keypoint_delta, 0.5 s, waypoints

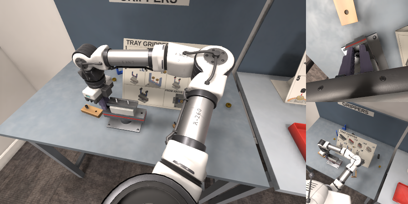R -202 445 389, 0 100 0, 39 0 92, 12. Base. Camera 528, 0 74 68, 100 0 0

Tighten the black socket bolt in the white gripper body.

R501500503482500494519500506 B500500500
